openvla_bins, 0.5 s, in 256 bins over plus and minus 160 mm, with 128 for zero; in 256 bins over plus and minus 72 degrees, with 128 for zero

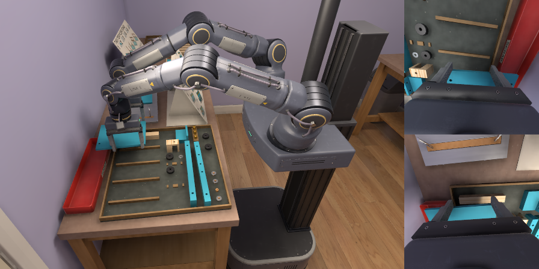R -296 -61 1074, 0 76 65, 99 -10 12, 90. L -270 42 945, 1 81 59, -99 10 -12, 90. Base. Camera 713, 0 -78 -62

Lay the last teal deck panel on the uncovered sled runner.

128 127 129 128 128 128 209 128 127 129 128 128 128 208 127 51 128
